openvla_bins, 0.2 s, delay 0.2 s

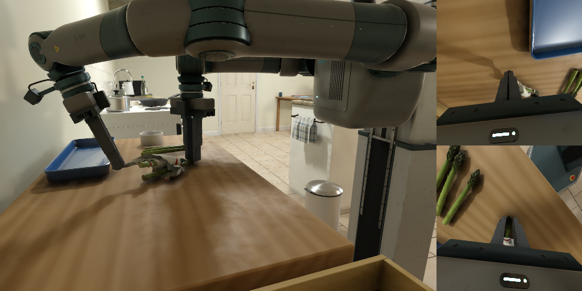R -73 29 751, 0 97 24, 80 15 -59, 19. L -231 39 593, 35 88 33, -31 -22 93, 2. Base. Camera 235, -2 -97 -24

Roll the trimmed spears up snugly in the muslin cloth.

128 128 128 128 128 128 32 128 128 128 128 128 128 4 128 128 128
